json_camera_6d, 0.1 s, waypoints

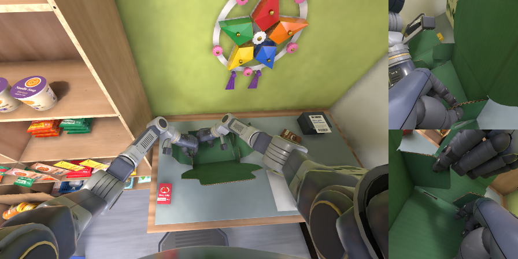R 48 89 923, 1 53 85, -100 -4 4, 51, tips 13 4 125, 15 96 125, 6 44 74, -10 40 66, -22 39 60. L -12 125 822, 10 70 71, -99 16 -1, 0, tips 17 -40 124, 17 -51 125, 6 -45 63, -10 -41 57, -22 -42 51. Base. Head -6 57. Camera 1688, 0 -54 -84
{"right": {"position": [0.048, 0.089, 0.923], "rotation": [-0.053, 0.845, -0.533, -0.999, -0.040, 0.035], "gripper": 0.051, "thumb": [0.013, 0.004, 0.125], "index": [0.015, 0.096, 0.125], "middle": [0.006, 0.044, 0.074], "ring": [-0.010, 0.040, 0.066], "little": [-0.022, 0.039, 0.060]}, "left": {"position": [-0.012, 0.125, 0.822], "rotation": [0.124, 0.697, -0.707, -0.987, 0.160, -0.015], "gripper": 0.000, "thumb": [0.017, -0.040, 0.124], "index": [0.017, -0.051, 0.125], "middle": [0.006, -0.045, 0.063], "ring": [-0.010, -0.041, 0.057], "little": [-0.022, -0.042, 0.051]}, "base": [0.000, 0.000, 0.000], "head": [-0.100, 0.999]}

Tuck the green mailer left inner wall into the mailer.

{"right": {"position": [0.058, 0.073, 0.898], "rotation": [-0.137, 0.835, -0.533, -0.991, -0.120, 0.066], "gripper": 0.056, "thumb": [0.014, -0.002, 0.125], "index": [0.016, 0.097, 0.126], "middle": [0.006, 0.044, 0.075], "ring": [-0.010, 0.040, 0.067], "little": [-0.021, 0.039, 0.060]}, "left": {"position": [-0.014, 0.130, 0.833], "rotation": [0.133, 0.700, -0.702, -0.986, 0.162, -0.026], "gripper": 0.000, "thumb": [0.019, -0.070, 0.108], "index": [0.023, -0.020, 0.107], "middle": [0.006, -0.045, 0.063], "ring": [-0.011, -0.042, 0.057], "little": [-0.021, -0.041, 0.052]}, "base": [0.000, 0.000, 0.000], "head": [-0.094, 0.996]}
